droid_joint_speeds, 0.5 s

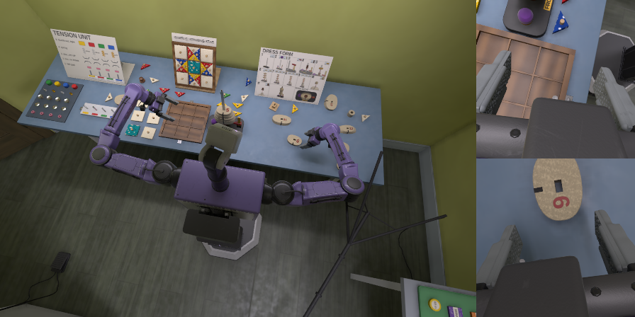R joints 97 81 67 97 -46 -74 -49, 482 -385 73, 11 41 -91, 97 -24 0, 81. L joints 95 91 91 103 -16 -98 -44, 442 348 248, 7 -70 -71, -100 -9 -1, 92. Torso joints 745. Base. Camera -174 -116 1331, 35 7 -93, 18 -98 -1

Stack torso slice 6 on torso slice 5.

[-0.33, -0.19, 0.01, -0.26, 0.71, 0.38, -0.79, 0.14, 0.00, 0.00, 0.00, 0.00, 0.00, 0.00, 0.00, 0.02, 0.000, 0.000, 0.000, 0.000]
